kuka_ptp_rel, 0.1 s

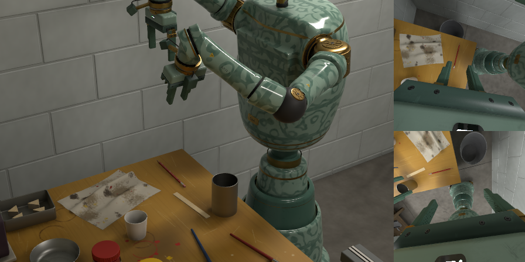R joints 134 14 -104 79 -92 116 -157, 465 -51 1250, 0 0 -100, 0 -100 0, 110. L joints 89 32 -55 88 141 -126 15, 511 119 1177, 0 -42 -91, -100 -3 1, 36. Torso joints 356. Camera 1240 1417 1887, -46 -75 -48, -85 52 0

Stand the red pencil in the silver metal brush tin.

R: PTP_REL {A1 -0.01, A2 0.06, A3 -0.01, A4 0.03, A5 0.00, A6 -0.01, A7 -0.02}
L: PTP_REL {A1 0.12, A2 -0.13, A3 -0.09, A4 -0.07, A5 0.00, A6 0.03, A7 0.06}
